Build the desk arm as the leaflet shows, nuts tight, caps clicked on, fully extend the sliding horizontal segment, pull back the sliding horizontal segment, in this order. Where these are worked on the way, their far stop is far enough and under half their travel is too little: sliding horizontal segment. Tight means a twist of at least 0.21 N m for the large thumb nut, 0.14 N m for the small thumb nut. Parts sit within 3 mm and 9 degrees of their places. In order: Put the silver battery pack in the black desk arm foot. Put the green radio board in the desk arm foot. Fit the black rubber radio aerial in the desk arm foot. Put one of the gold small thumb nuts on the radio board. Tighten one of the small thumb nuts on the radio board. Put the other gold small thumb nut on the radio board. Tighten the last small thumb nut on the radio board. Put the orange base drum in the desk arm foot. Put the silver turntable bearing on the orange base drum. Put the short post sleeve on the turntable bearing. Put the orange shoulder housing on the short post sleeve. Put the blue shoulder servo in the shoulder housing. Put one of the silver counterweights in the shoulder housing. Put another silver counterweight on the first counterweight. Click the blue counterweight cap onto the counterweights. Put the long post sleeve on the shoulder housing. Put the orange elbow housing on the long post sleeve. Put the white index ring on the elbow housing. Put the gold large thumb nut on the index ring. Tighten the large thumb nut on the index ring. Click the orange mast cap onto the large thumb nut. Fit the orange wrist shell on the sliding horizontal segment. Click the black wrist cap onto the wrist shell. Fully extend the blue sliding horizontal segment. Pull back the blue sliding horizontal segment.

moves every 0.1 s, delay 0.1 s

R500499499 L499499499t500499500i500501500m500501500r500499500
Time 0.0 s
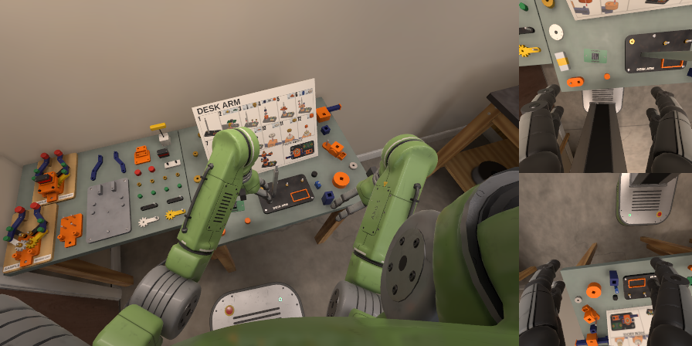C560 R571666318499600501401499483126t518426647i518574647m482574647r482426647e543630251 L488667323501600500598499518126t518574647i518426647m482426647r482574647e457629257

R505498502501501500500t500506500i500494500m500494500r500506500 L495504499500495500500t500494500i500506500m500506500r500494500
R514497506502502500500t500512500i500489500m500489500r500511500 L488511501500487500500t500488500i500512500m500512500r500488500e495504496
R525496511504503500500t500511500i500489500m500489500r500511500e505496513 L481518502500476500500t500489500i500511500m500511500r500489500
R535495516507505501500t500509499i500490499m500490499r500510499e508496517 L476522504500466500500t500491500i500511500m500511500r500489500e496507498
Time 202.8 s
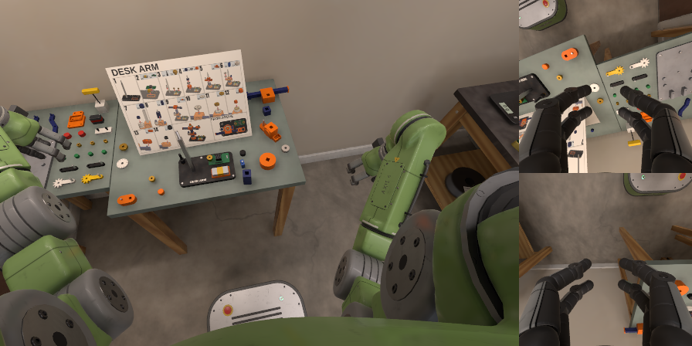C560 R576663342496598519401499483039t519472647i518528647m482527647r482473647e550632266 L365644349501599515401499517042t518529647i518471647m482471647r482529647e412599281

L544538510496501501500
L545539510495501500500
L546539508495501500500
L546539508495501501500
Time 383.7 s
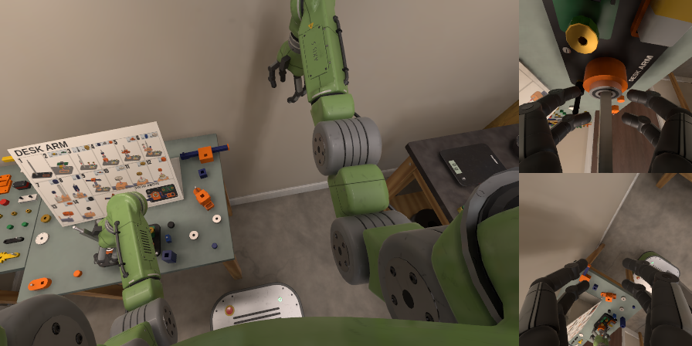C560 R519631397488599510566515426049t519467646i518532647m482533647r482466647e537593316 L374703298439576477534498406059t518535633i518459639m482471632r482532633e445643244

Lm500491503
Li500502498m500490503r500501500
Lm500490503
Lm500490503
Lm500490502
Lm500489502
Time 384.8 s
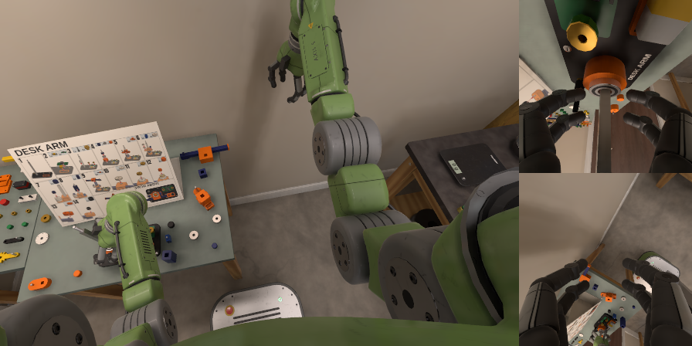C560 R519631397488599510566515426049t519467646i518532647m482533647r482466647e537593316 L376702298439575476535498406052t518534633i518466633m482464634r482534633e446642243

L533492516500498502500m500494501
L540492517499500501500m500503499
L543493519499504499500m500507498
L543496519499508496500m500507498
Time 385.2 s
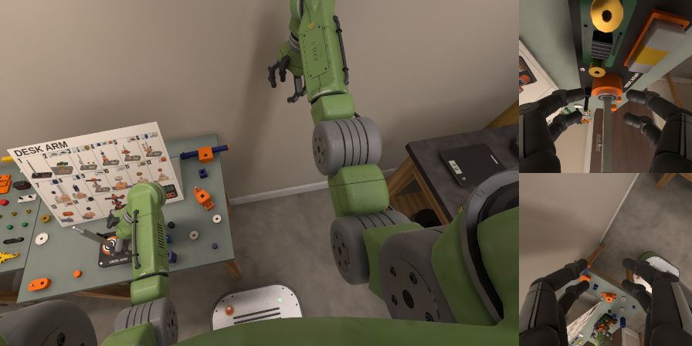C560 R519632397488599510566515426049t519467646i518532647m482533647r482466647e537593316 L390699305437574476534498406052t518534633i518466633m482461634r482534633e447642245

L540497519499512493500
L537496519499515492500
L534497520499517492500m500501500
L532498522499519492500m500501500
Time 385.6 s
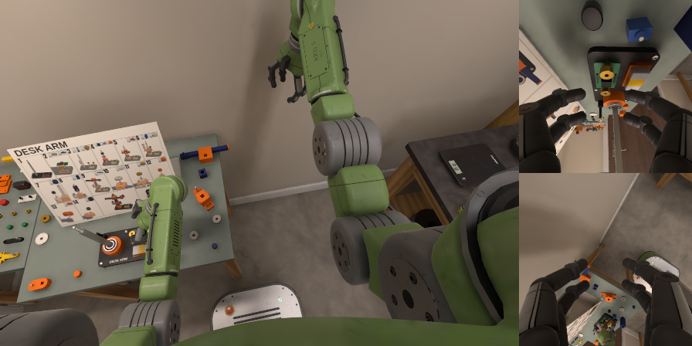C560 R519631397488599510566515426049t519467646i518532647m482533647r482466647e537593316 L406698314441580487514494401052t518534633i518466633m482465633r482534633e448641245

L529498524500519492500
L527498525500520493500
L526499526500520494500
L525499526501521495500
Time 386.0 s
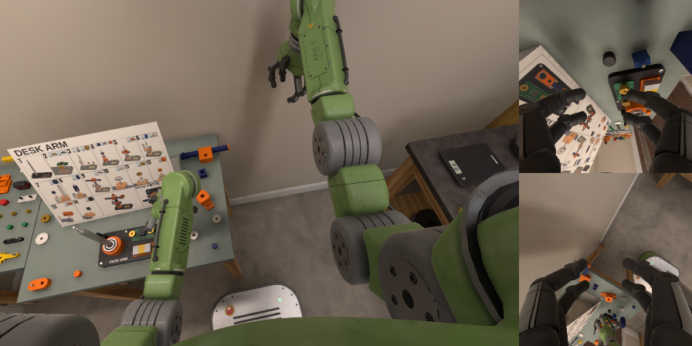C560 R519631397488599510566515426049t519467646i518532647m482533647r482466647e537593316 L417698325447585502486493401052t519534633i518466633m482466633r482534633e449641246

L524498527502521495500
L524498527502522496500
L523498528502522497500
L522499528502522498500
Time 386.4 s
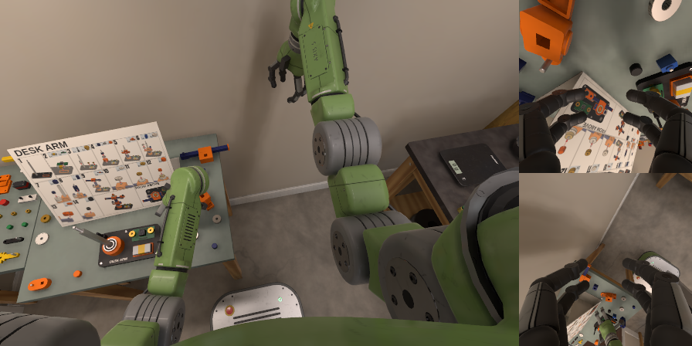C560 R519631397488599510566515426049t519467646i518532647m482533647r482466647e537593316 L427697337454587518457496410052t518534633i518466633m482466633r482534633e450641248

L521499527503523499500
L520500526504524500500
L520500525505524501500
L519500525505523502500
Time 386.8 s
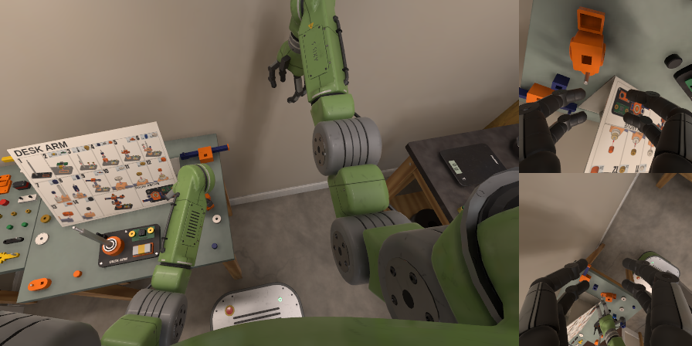C560 R519631397488599510566515426049t519467646i518532647m482533647r482466647e537593316 L436697349463586536430499429052t519534633i518466633m482466633r482534633e450641250

L518500527506522503500
L516499530506522503500
L511499532506520504500
L504500533506518505500
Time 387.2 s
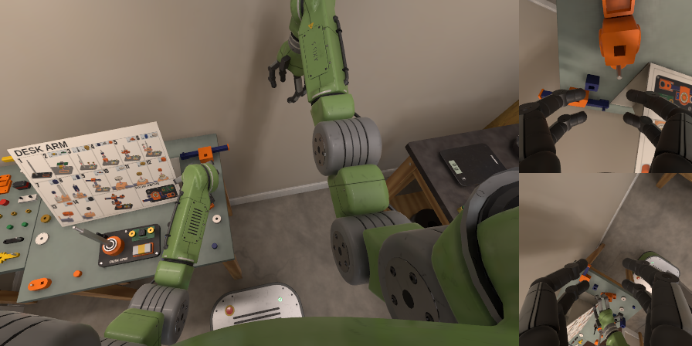C560 R519631397488599510566515426049t519467646i518532647m482533647r482466647e537593316 L443697363472581552412500453052t519534633i518466633m482466633r482534633e451641253

L498500531505514504500
L495500525504510503500
L496499514
hold
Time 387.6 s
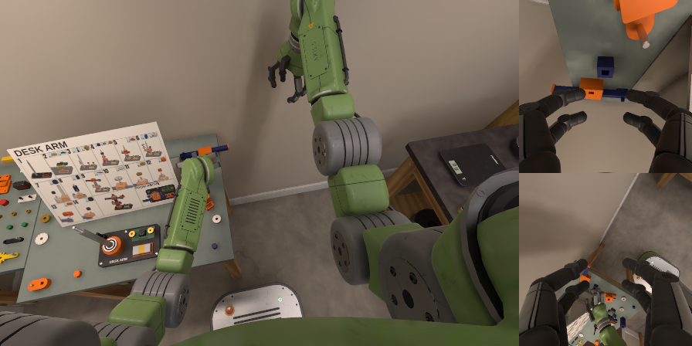C560 R519632396488599510566515426049t519467646i518532647m482533647r482466647e537593315 L443697373477577559406497466052t518534633i518466633m482466633r482534633e451641259

L499499499501501500500
hold
hold
hold
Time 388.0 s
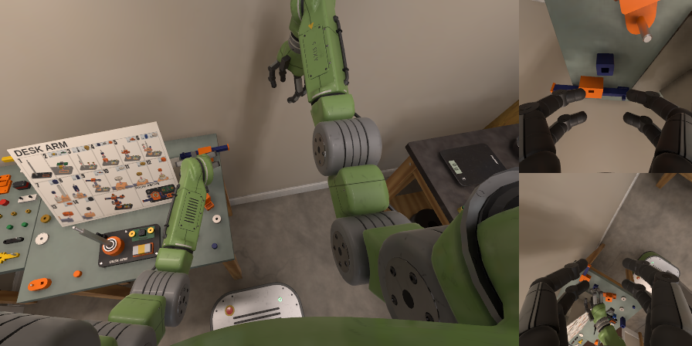C560 R519631397488599510566515426049t519467646i518532647m482533647r482466647e537593316 L442697374477577560406498467052t519534633i518466633m482466633r482534633e450641259

L500500499
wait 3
Lt500501502i500498502m500498502r500502502
Lt500510508i500489508m500490508r500510508
Lt500522512i500475513m500476513r500525513
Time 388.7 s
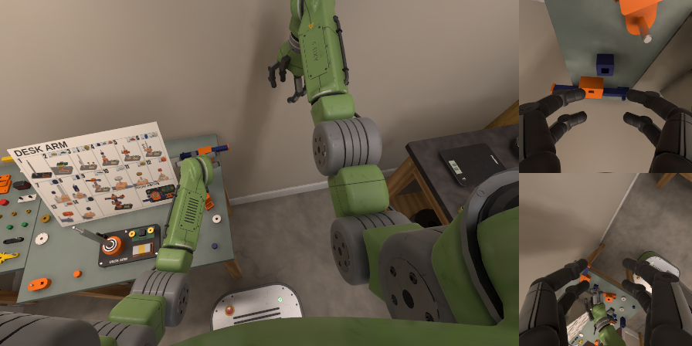C560 R519631397488599510566515426049t519467646i518532647m482533647r482466647e537593316 L442697374477577560406498467055t519536635i518464635m482464635r482536635e450641258

Lt500528511i500469511m500469511r500531511
Lt500525505i500474505m500474505r500526505
Lt500517500i500485500m500485500r500515500
Lt500509499
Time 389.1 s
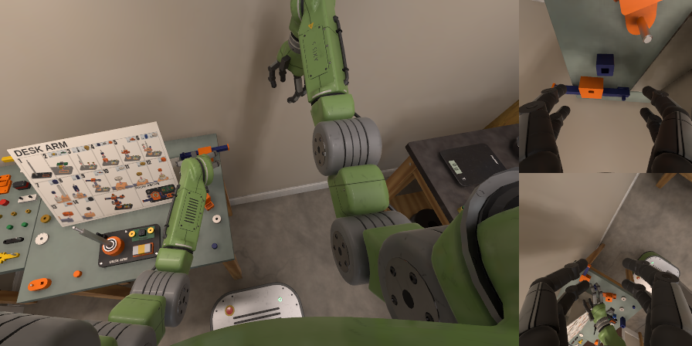C560 R519631396488599510566515426049t519467646i518532647m482533647r482466647e537593316 L442697374477577560406498467123t519568648i518429647m482430647r482570647e450641258

Lm500498500
hold
hold
L500500499t500492500i500506500m500506500r500494500
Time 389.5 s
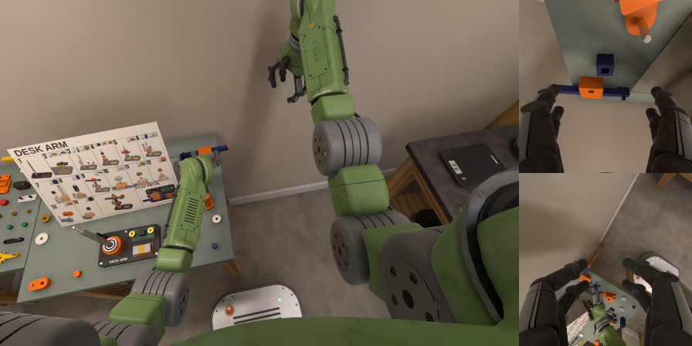C560 R519631397488599510566515426049t519467646i518532647m482533647r482466647e537593316 L442697374477577560406498467126t519574647i518426646m482426647r482574646e450641258

L500501499t500487500i500512500m500512500r500488500
L501502499t500489500i500512500m500511500r500488500
L501501498t500492500i500511500m500511500r500489500
L500501498t500494500i500511500m500511500r500489500
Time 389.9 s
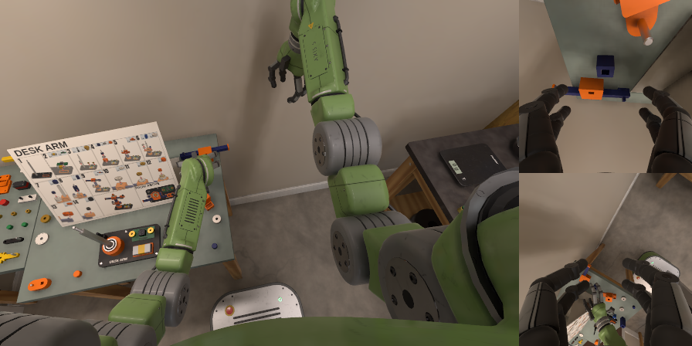C560 R519631396488599510566515426049t519467646i518532647m482533647r482466647e537593316 L443698373477577560406498467104t519560647i518440647m482440647r482560647e450641258

Lt500495500i500511500m500511500r500489500
L500501499t500495500i500511500m500511500r500489500
L500501499501499499500t500493500i500511500m500511500r500489500
L500502499t500492500i500512500m500511500r500488500
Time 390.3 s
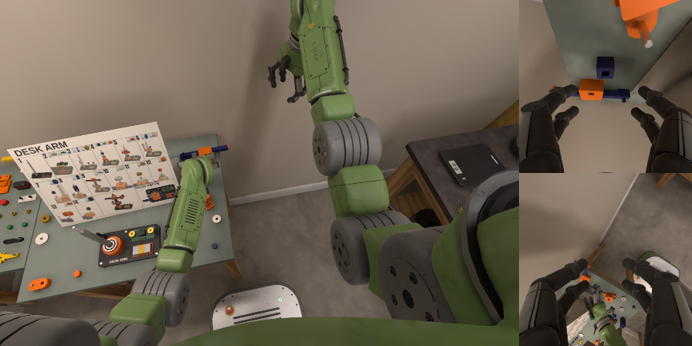C560 R519631397488599510566515426049t519467646i518532647m482533647r482466647e537593316 L443699373477576560406498467083t519553647i518454647m482454647r482546647e450641258

L500503499t500492500i500512500m500511500r500488500
L500510499t500491500i500505500m500510500r500495500
L500517499t500491500i500505500m500505500r500495500
L500520499t500491500i500504500m500504500
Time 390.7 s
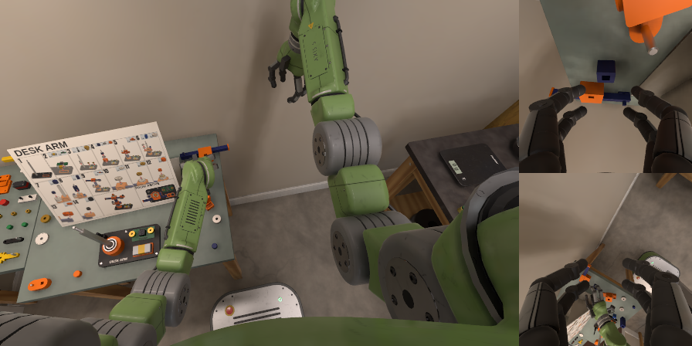C560 R519631397488599510566515426049t519467646i518532647m482533647r482466647e537593316 L443703373477576560406499466062t519541647i518464647m482465647r482536647e450641259

L501517499t500498499i500505499m500506499r500495499
L501510499t500487497i500521495m500521495r500479495
Lt500496500i500501500m500499500r500499500
Lt500490499i500509498m500508498r500491498
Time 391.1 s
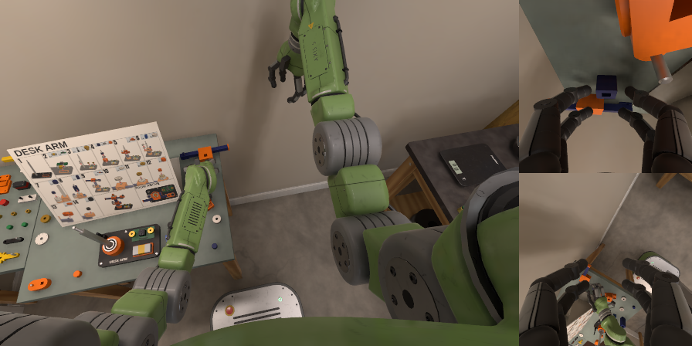C560 R519631396488599510566515426049t519467646i518532647m482533647r482466647e537593316 L443708373477576560406499466038t519531645i518477645m482477645r482523645e451641260

Lt500502501i500490502m500490502r500510502
hold
hold
hold
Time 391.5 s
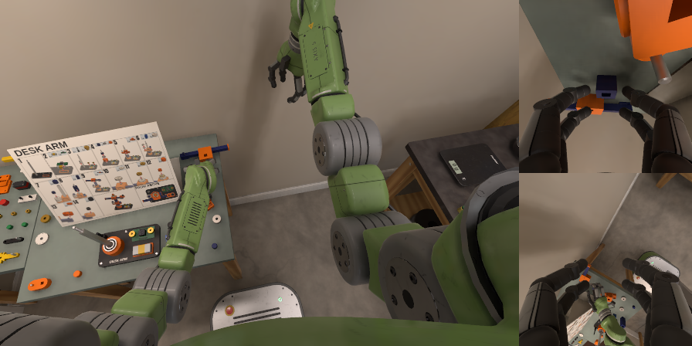C560 R519631397488599510566515426049t519467646i518532647m482533647r482466647e537593316 L443708374477576561406499466048t519532646i518468646m482468647r482532646e451641260

Lt500501500
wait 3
L500500498t500498500i500503500m500503500r500497500
L499500497t500492500i500508500m500509500r500492500
Lt500488500i500512500m500512500r500488500
Lt500488500i500512500m500512500r500488500
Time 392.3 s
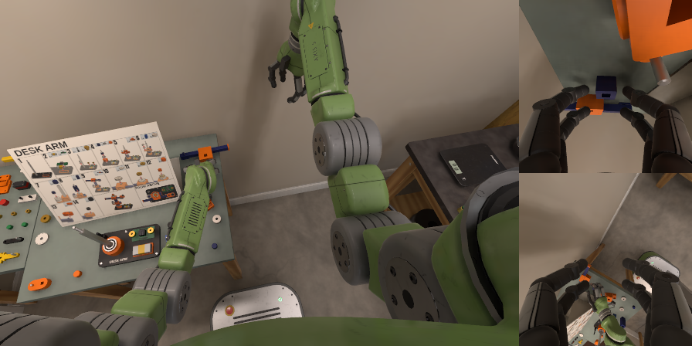C560 R519631396488599510566515426049t519467646i518532647m482533647r482466647e537593316 L443708373477576560406499466040t519528646i518472647m482473647r482528647e451642259

Lt500497500i500505499m500505499r500495499
Lt500487495i500520493m500520492r500480493
Lt500476489i500535483m500534482r500467483
Lt500468483i500542474m500539475r500461475
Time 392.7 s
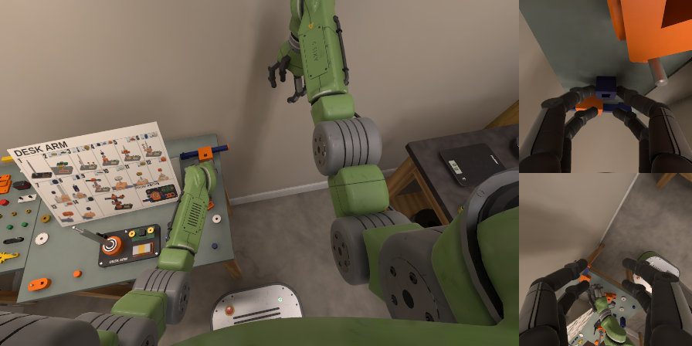C560 R519631396488599510566515426049t519467646i518532647m482533647r482466647e537593316 L443708373477576560406499466023t519520646i518481646m482490643r482511643e451642259

L500497499t500470484i500540476m500526484r500474484
L500488497t500471485i500540477m500524485r500475485
L500477495t500472487i500538479m500522487r500477487
L501465491t500473487i500537480m500522487
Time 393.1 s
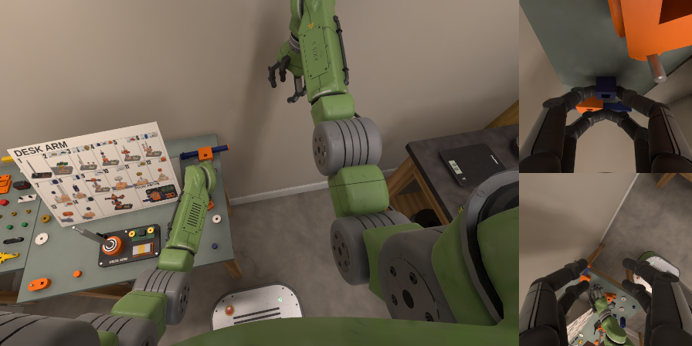C560 R519632396488599510566515426049t519467646i518532647m482533647r482466647e537593316 L443705372477576560406499466021t519519645i518481645m482496640r482506641e450642257

L502457486t500474488i500536481m500521488r500479488
L504450482t500475489i500535482m500520489r500480489
L505448479t500476489i500534483m500519489r500481489
L505450479t500477490i500533484m500518490r500482490
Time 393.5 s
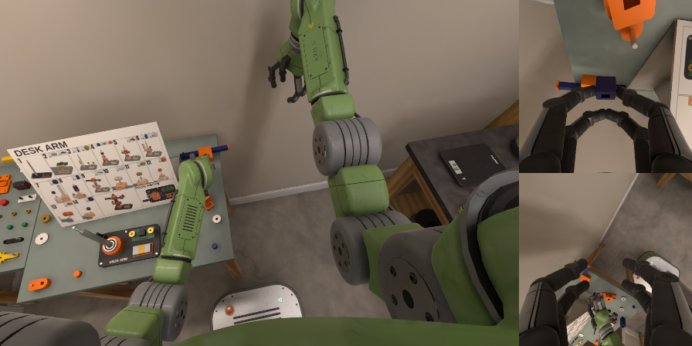C560 R519631396488599510566515426049t519467646i518532647m482533647r482466647e537593316 L444687367477576561406499466021t519519646i518481646m482496641r482506641e450641250

L504455479i500532485m500517491r500483491
L503463482t500478490i500531485m500516491
L502473486t500479491i500530486m500515492r500484492
L501485493r500485492
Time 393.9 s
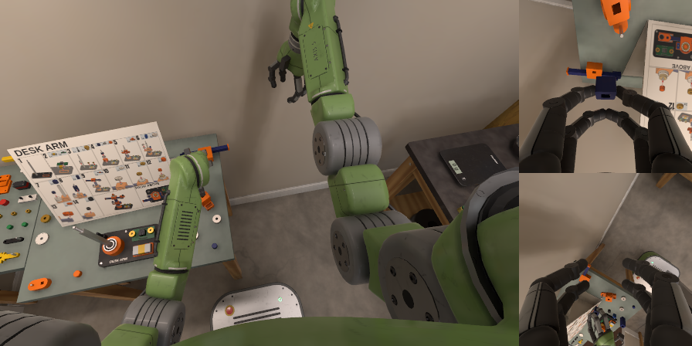C560 R519631397488599510566515426049t519467646i518532647m482533647r482466647e537593316 L445670359477576561406499466022t519519646i518481646m482496641r482506642e450640245

L500494497i500529486m500514492
Lt500480492i500529487m500514493
Lr500486493
L500500499
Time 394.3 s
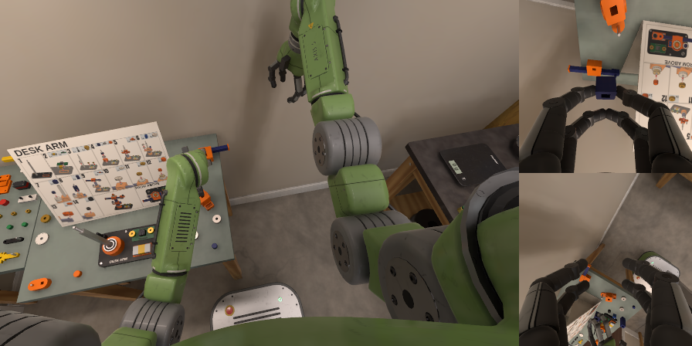C560 R519632397488599510566515426049t519467646i518532647m482533647r482466647e537593316 L446668358477576561406499466022t519519646i518481646m482496641r482506642e450639245

R500504498e500504501 L500504499i500527488m500513493e500504502
R500512498e500512501 L500512499e500512502
R500520499e500520501 L500520499t500481493i500526489m500512494r500488494e500520501
R500526499e500525501 L500526499m500511494e500523501
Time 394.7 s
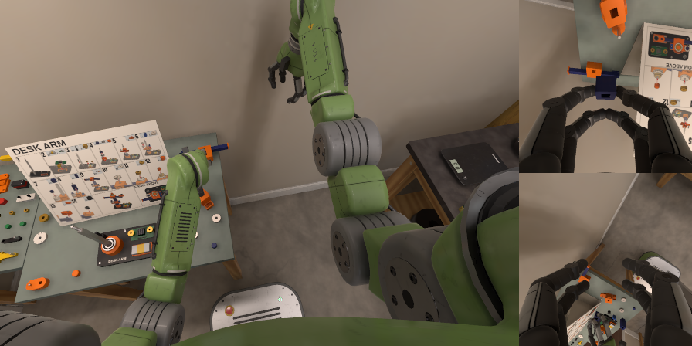C560 R519632397488599510566515426049t519467646i518532647m482533647r482466647e537593316 L446668358477576560406499466022t519519646i518481646m482496642r482506642e450639245

R500527499e500526501 L500528499t500482492i500525489e500524500
R500526499e500525501 L500526499t500483493i500524490m500510495r500490495e500524501
R500522499e500523501 L500523499i500523491m500509496r500491496e500524501
R500519498e500521501 L500519499t500484494m500508496e500523502
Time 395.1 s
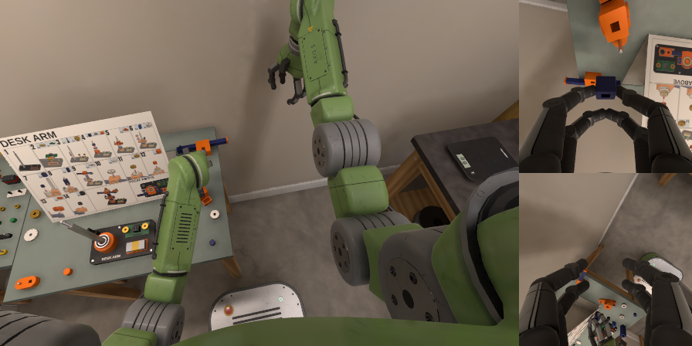C560 R519633397488599510566515426049t519467646i518532647m482533647r482466647e537593316 L446670358477576560406499466022t519519646i518481646m482495642r482507642e450640245

R500513498e500517502 L500514498i500522491r500491496e500520503
Lt500485494m500507496r500492496
R500500499 Li500521492m500507497
Lr500493497
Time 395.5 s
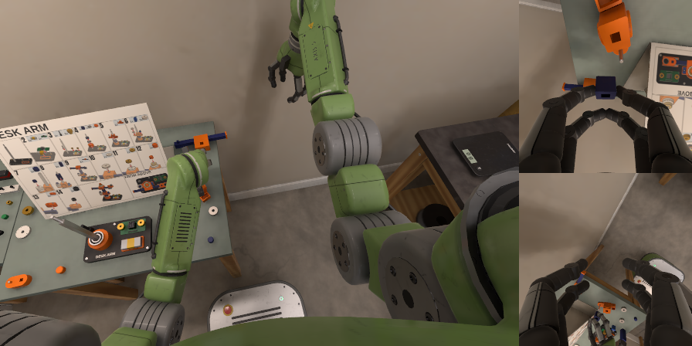C560 R519631397488599510566515426049t519467646i518532647m482533647r482466647e537593316 L446668358477576561406499466022t519519646i518481646m482495642r482507642e450639245

L500500499t500486494m500506497
hold
L498499498
L491495492500497500500
L482489484500493500500
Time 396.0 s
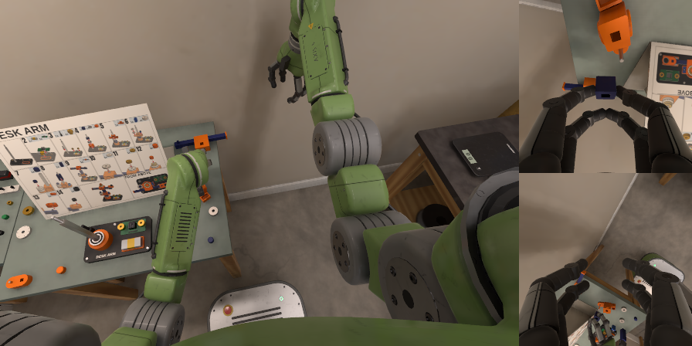C560 R519632397488599510566515426049t519467646i518532647m482533647r482466647e537593316 L445668358477576560406499466022t519519646i518481646m482495642r482507642e449639244

L472482475500487500500t499484494i501522491m500508496r500492496
L465478468500482500500
L460475465500477500500
L458474465499474501500
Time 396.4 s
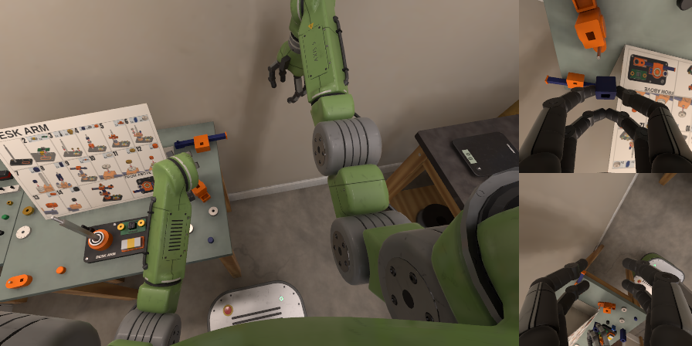C560 R519632397488599510566515426049t519467646i518532647m482533647r482466647e537593316 L433660347466576555414499448022t518519646i518481646m482495642r482507642e449638238

R500500499 L458474465499471501500
L458474464499468501500
L458474464500466500500
L457474465500466500500
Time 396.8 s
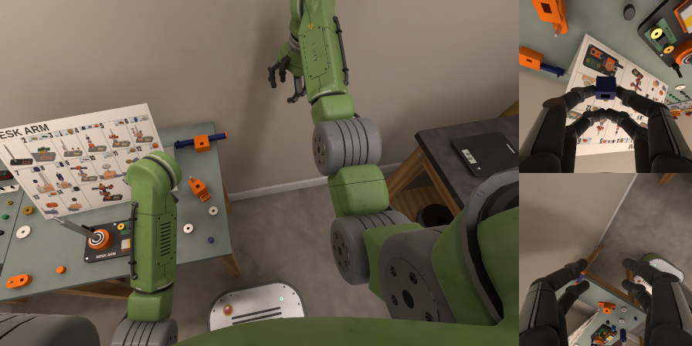C560 R519632397488599510566515426049t519467646i518532647m482533647r482466647e537593316 L415650332447576537442499419022t518519646i518481646m482495642r482507642e448635239

L456473465499467501500
L456472466499468501500
L457472466499469501500
L457473466499471500500
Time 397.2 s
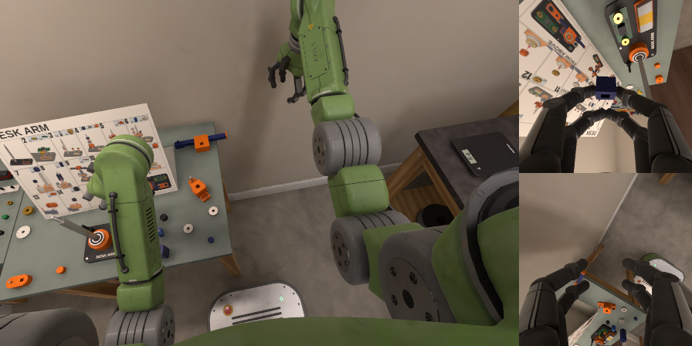C560 R519632397488599510566515426049t519467646i518532647m482533647r482466647e537593316 L397639317437577510483499402022t518519646i518481646m482495642r482507642e447630245

L459475466499476500500t501485494i500521492m500507497
L462478467499480501500
L470486472499486501500e494490504
L478494479500492501500e496496501
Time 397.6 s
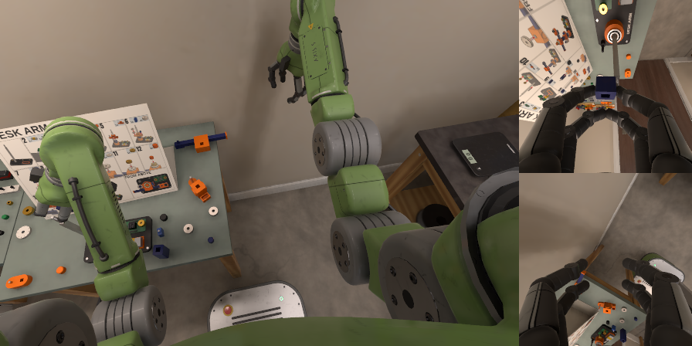C560 R519632397488599510566515426049t519467646i518532647m482533647r482466647e537593316 L382630303437577490514498401022t519519646i518481646m482495642r482507642e444624249

L489499488e498500500
L497500496e499501501
Le500499502
hold
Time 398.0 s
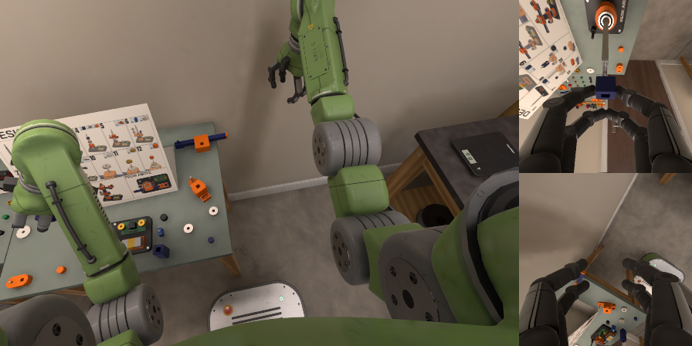C560 R519632397488599510566515426049t519467646i518532647m482533647r482466647e537593316 L378630299437577487518498402022t519519646i518481646m482495642r482507642e444625249

hold
hold
L500499498
hold
hold
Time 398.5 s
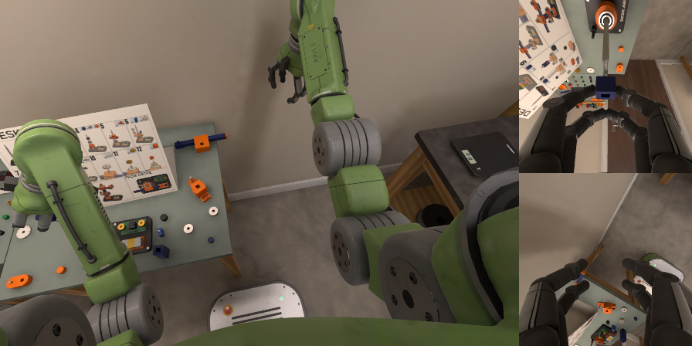C560 R519632397488599510566515426049t519467646i518532647m482533647r482466647e537593316 L377630299437576487518498402022t519519646i518481646m482495642r482507642e444625248

L500500499500499500500
L500503500
L499507501499499500500
L500511500
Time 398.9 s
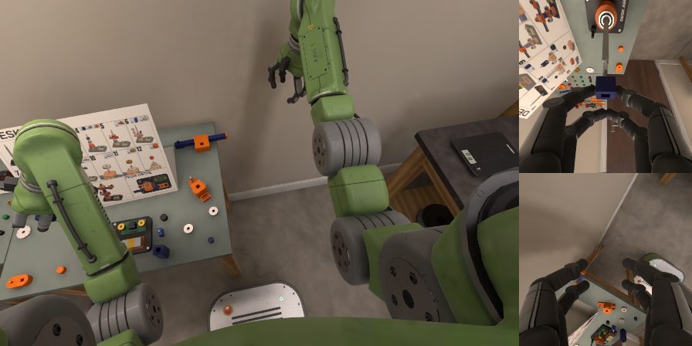C560 R519632397488599510566515426049t519467646i518532647m482533647r482466647e537593316 L377631299437576486519498402022t519519646i518481646m482495642r482507642e443625249

L500513499
L501513499
L501513499
L501511499
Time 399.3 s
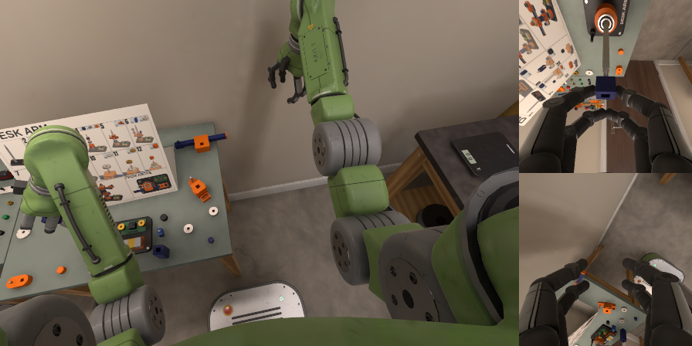C560 R519632397488599510566515426049t519467646i518532647m482533647r482466647e537593316 L377636299437576485520497402022t519519646i518481646m482495642r482507642e444628248

L500509499
L500508499
L500509499
L500513499
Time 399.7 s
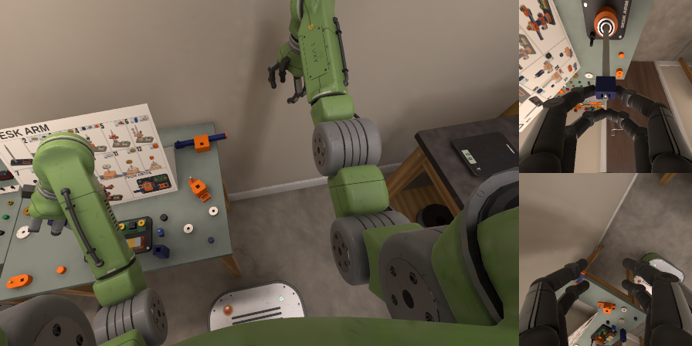C560 R519632397488599510566515426049t519467646i518532647m482533647r482466647e537593316 L377640299437576485520497402022t519519646i518481646m482495642r482507642e444630247

L500518499
L500524499
L500529499
L499536498
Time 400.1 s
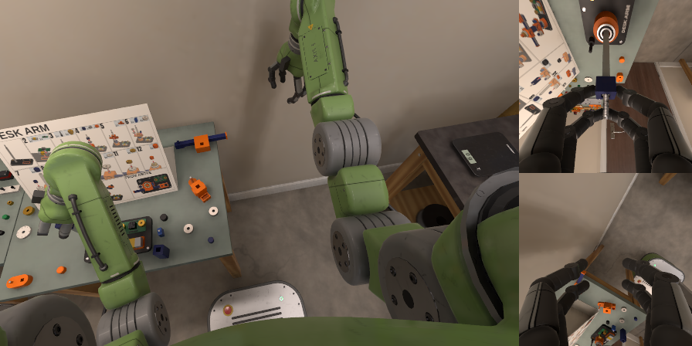C560 R519632397488599510566515426049t519467646i518532647m482533647r482466647e537593316 L377648299437576485520497402022t519519646i518481646m482495642r482507642e445634244

L499540498
L499541499501500501500
L499540499
L499534499
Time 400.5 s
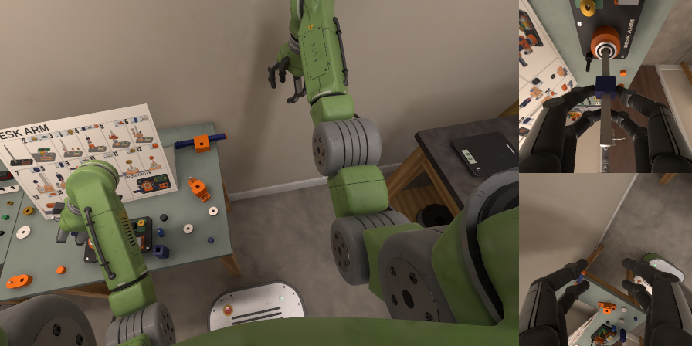C560 R519632397488599510566515426049t519467646i518532647m482533647r482466647e537593316 L377665299437576485520497402022t519519646i518481646m482495642r482507642e447639240

L500526499
L500517499
L501511499
L501508499
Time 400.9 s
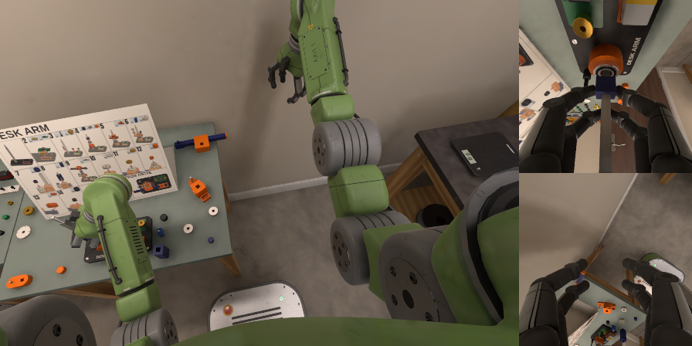C560 R519632397488599510566515426049t519467646i518532647m482533647r482466647e537593316 L377674299436576485520498402022t519519646i518481646m482495642r482507642e448641239

L501506499
L500504499
L500503499
L500502499
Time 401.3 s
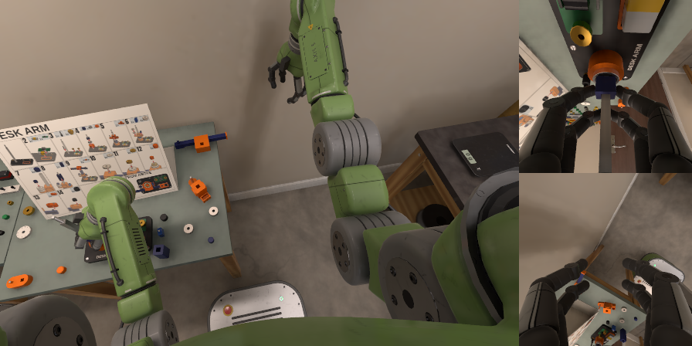C560 R519632397488599510566515426049t519467646i518532647m482533647r482466647e537593316 L377677299436576485520498402022t519519646i518481646m482495642r482507642e448641238

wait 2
L500502499
L500503499
L500505499
L500506499
L500507499
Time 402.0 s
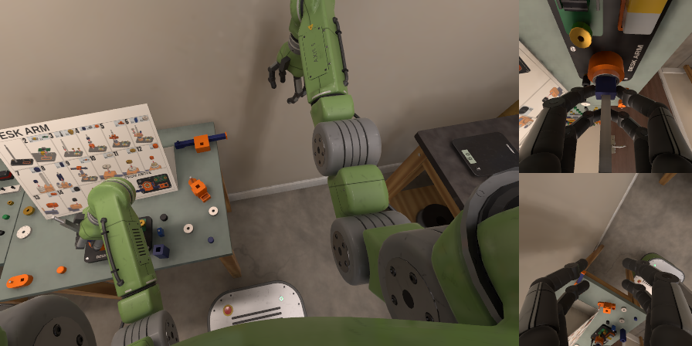C560 R519632397488599510566515426049t519467646i518532647m482533647r482466647e537593316 L377678300436576486520498402022t518519646i518481646m482495642r482507642e448641239

hold
Lt500484494i501521492m500508496r500491496
Lt500483493i501522491m500509495
hold
L499504499t500491497i501512497m500505498r500495498
L499500498t501500500i500500501m500500501r500499500
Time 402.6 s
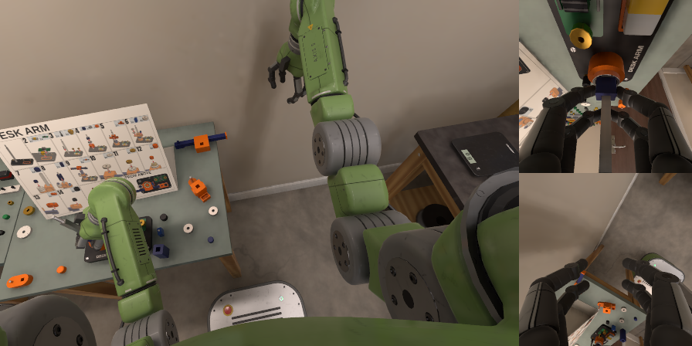C560 R519632397488599510566515426049t519467646i518532647m482533647r482466647e536593317 L377678300436576486520498402022t518519646i518481646m482495642r482507642e447641239

L500497498t500501500i500499500m500499500r500501500
L500497498t500501500i500499500m500498500r500502500
Lt500502500i500499500m500498500r500502500
L500498498500500500500t500502500i500498500m500497500r500503500
